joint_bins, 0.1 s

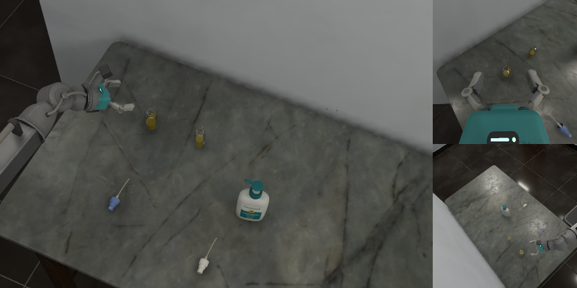R joints 4 144 141 -46 -43 -125, 949 -161 193, 70 -54 -47, -62 -79 0, 70. Torso joints 545. Camera 210 -633 1379, 50 15 -85, 38 -92 7

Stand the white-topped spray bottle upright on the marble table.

done
